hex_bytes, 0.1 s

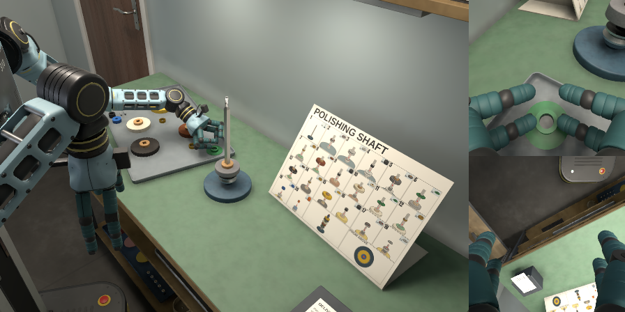R -208 459 452, 0 100 0, -20 0 98, 112, tips 19 -66 131, 19 66 131, -19 66 131, -19 -66 131. L -52 774 1090, 71 53 -46, -54 0 -84, 21, tips 19 19 109, 19 -18 109, -19 -18 109, -19 19 109. Base. Camera 812, 0 60 80, 100 0 0

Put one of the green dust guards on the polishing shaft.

8008008008008008000008008008008008008008008008008008008007F6803806800800800CF2800800800800800800800800800800800800800800800
